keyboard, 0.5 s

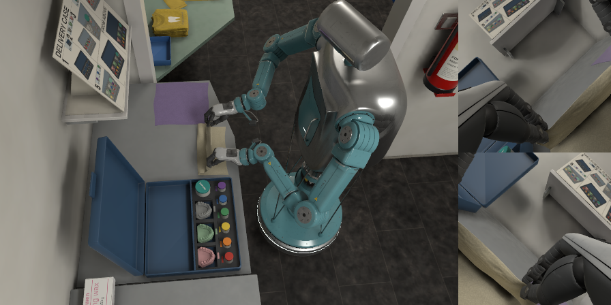R -30 1396 1034, -53 84 -9, -83 -54 -13, 0, tips 14 36 125, 21 50 126, 4 50 126. L -16 1396 843, -54 84 2, 84 54 -4, 0, tips 15 -40 126, 22 -51 126, 3 -49 126. Base. Camera 1454, 3 84 54, 100 -4 0

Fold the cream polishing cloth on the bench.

R> d8 f8 j3 L> d8 f8 j3 middle 0 1 -1
